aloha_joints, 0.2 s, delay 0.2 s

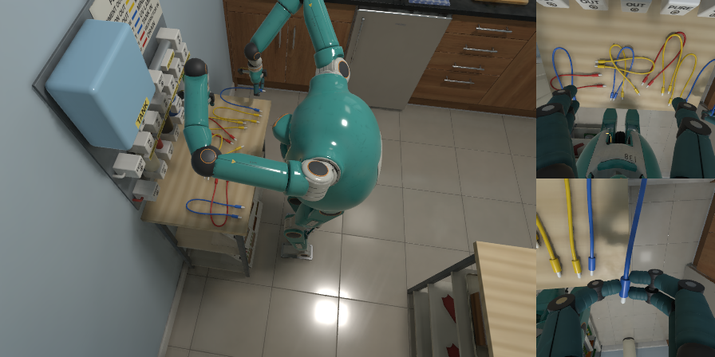R joints -37 132 27 125 107 -55 133, 305 -356 922, -8 -5 -100, 0 -100 5, 7, tips 0 -13 129, 12 12 131, -12 10 131. L joints 109 33 -63 85 -78 104 -13, 439 -13 1115, 0 0 -100, 0 -100 0, 126, tips 0 75 145, 12 -74 147, -12 -74 147. Torso joints 477. Base. Camera 94 749 2109, 7 -48 -88, -99 -15 0
[1.898, 0.577, -1.093, 1.475, -1.370, 1.815, -0.220, 1.00, 0.000, 0.075, 0.145, 0.012, -0.074, 0.147, -0.012, -0.074, 0.147, -0.645, 2.300, 0.471, 2.173, 1.874, -0.967, 2.330, 0.06, 0.000, -0.013, 0.129, 0.012, 0.012, 0.131, -0.012, 0.010, 0.131, 0.477, 0.000, 0.000, 0.000]

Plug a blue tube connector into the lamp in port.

[1.898, 0.577, -1.093, 1.475, -1.370, 1.815, -0.220, 1.00, 0.000, 0.075, 0.145, 0.012, -0.074, 0.147, -0.012, -0.074, 0.147, -0.616, 2.288, 0.473, 2.176, 1.889, -0.998, 2.323, 0.00, 0.000, -0.008, 0.127, 0.012, 0.008, 0.128, -0.012, 0.005, 0.128, 0.477, 0.000, 0.000, 0.000]
